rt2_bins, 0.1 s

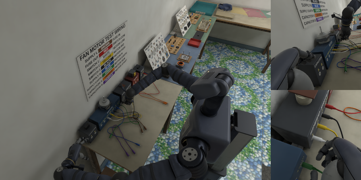R 626 -237 59, 47 33 -82, -11 -90 -42, 13, tips 17 27 107, 17 66 108, 7 44 74, -10 40 66, -22 39 60. L 638 242 152, -16 -58 -80, -44 76 -47, 96, tips 15 12 123, 21 -106 124, 4 -106 125, -13 -107 122, -28 -104 102. Camera 188 613 1166, 25 -67 -70, -93 -37 1

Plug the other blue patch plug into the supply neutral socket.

0 117 130 134 128 128 120 222 128 128 128 128 128 128 128 128 128 128 128 128 128 128 128 128 128 128 128 128 128 0 128 128 128 128 128 128 128 128 128 128 128 128 128 128 128
